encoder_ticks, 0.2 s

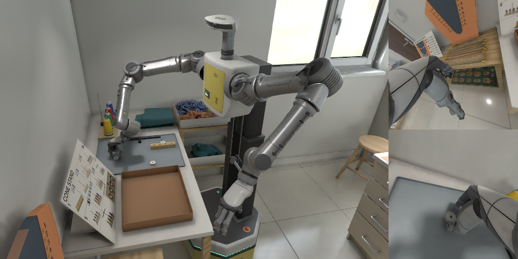R joints 76 39 -105 86 -135 68 -51, 634 -193 20, 5 5 -100, 74 -68 0, 14, tips 15 29 134, 17 70 135, 7 47 75, -11 44 67. L joints 35 122 -77 111 -113 15 -124, 378 619 213, 0 0 -100, -92 -40 0, 104, tips 9 10 133, 25 -112 135, 6 -113 135, -11 -113 131. Torso joints 771. Base. Camera 784 1188 948, -37 -79 -49, -91 42 2
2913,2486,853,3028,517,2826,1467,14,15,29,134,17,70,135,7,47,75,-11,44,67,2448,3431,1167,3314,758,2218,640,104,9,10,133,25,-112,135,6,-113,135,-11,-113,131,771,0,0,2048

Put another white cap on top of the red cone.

2914,2487,853,3029,518,2827,1467,0,15,36,132,17,63,133,7,47,72,-11,44,64,2448,3431,1167,3314,758,2218,640,104,9,10,133,25,-112,135,6,-113,135,-11,-113,131,771,0,0,2048
